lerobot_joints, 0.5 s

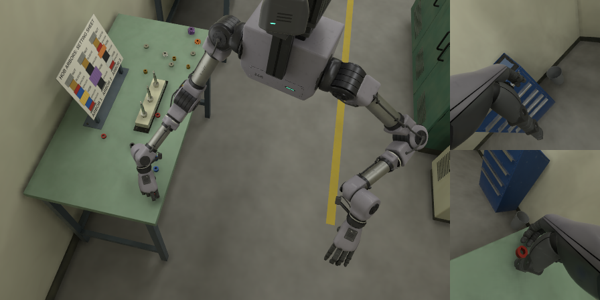R joints 16 18 46 60 -51 -81, 453 -357 15, 0 0 -100, 70 71 0, 37, tips 15 21 124, 23 72 125, 5 73 125, -11 40 66, -27 37 59. L joints -24 56 122 30 -53 33, 408 432 305, 0 0 -100, -100 0 0, 96, tips 15 12 123, 26 -105 124, 5 -106 125, -16 -106 122, -40 -102 103. Torso joints 738. Base. Camera 963 224 1677, -45 -21 -87, -47 88 3
{"right_j1.pos": 16.3, "right_j2.pos": 17.7, "right_j3.pos": 46.4, "right_j4.pos": 59.7, "right_j5.pos": -51.4, "right_j6.pos": -81.1, "right_grip.pos": 38, "right_thumb_x.pos": 15.3, "right_thumb_y.pos": 20.8, "right_thumb_z.pos": 124.4, "right_index_x.pos": 22.8, "right_index_y.pos": 72.5, "right_index_z.pos": 125.1, "right_middle_x.pos": 5.0, "right_middle_y.pos": 72.6, "right_middle_z.pos": 125.1, "right_ring_x.pos": -11.3, "right_ring_y.pos": 40.3, "right_ring_z.pos": 66.1, "right_little_x.pos": -27.0, "right_little_y.pos": 37.2, "right_little_z.pos": 59.4, "left_j1.pos": -23.5, "left_j2.pos": 55.6, "left_j3.pos": 121.7, "left_j4.pos": 30.2, "left_j5.pos": -53.5, "left_j6.pos": 32.7, "left_grip.pos": 100, "left_thumb_x.pos": 15.0, "left_thumb_y.pos": 12.0, "left_thumb_z.pos": 123.1, "left_index_x.pos": 25.9, "left_index_y.pos": -105.4, "left_index_z.pos": 124.4, "left_middle_x.pos": 5.0, "left_middle_y.pos": -106.2, "left_middle_z.pos": 125.3, "left_ring_x.pos": -16.1, "left_ring_y.pos": -106.3, "left_ring_z.pos": 121.7, "left_little_x.pos": -39.7, "left_little_y.pos": -102.0, "left_little_z.pos": 103.2, "t1.pos": 738.3, "forward.pos": 0.0, "left.pos": 0.0, "turn_left.pos": 0.0}

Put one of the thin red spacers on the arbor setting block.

{"right_j1.pos": 17.1, "right_j2.pos": 17.4, "right_j3.pos": 44.3, "right_j4.pos": 60.3, "right_j5.pos": -50.8, "right_j6.pos": -82.6, "right_grip.pos": 15, "right_thumb_x.pos": 15.1, "right_thumb_y.pos": 27.2, "right_thumb_z.pos": 124.6, "right_index_x.pos": 22.5, "right_index_y.pos": 65.9, "right_index_z.pos": 125.1, "right_middle_x.pos": 5.0, "right_middle_y.pos": 63.4, "right_middle_z.pos": 125.1, "right_ring_x.pos": -11.3, "right_ring_y.pos": 40.1, "right_ring_z.pos": 65.4, "right_little_x.pos": -27.1, "right_little_y.pos": 37.1, "right_little_z.pos": 59.5, "left_j1.pos": -23.8, "left_j2.pos": 56.1, "left_j3.pos": 121.7, "left_j4.pos": 30.3, "left_j5.pos": -53.2, "left_j6.pos": 33.1, "left_grip.pos": 100, "left_thumb_x.pos": 15.0, "left_thumb_y.pos": 11.9, "left_thumb_z.pos": 123.1, "left_index_x.pos": 25.9, "left_index_y.pos": -105.4, "left_index_z.pos": 124.4, "left_middle_x.pos": 5.0, "left_middle_y.pos": -106.2, "left_middle_z.pos": 125.3, "left_ring_x.pos": -16.1, "left_ring_y.pos": -106.3, "left_ring_z.pos": 121.7, "left_little_x.pos": -39.7, "left_little_y.pos": -102.0, "left_little_z.pos": 103.2, "t1.pos": 737.8, "forward.pos": 0.0, "left.pos": 0.0, "turn_left.pos": 0.0}
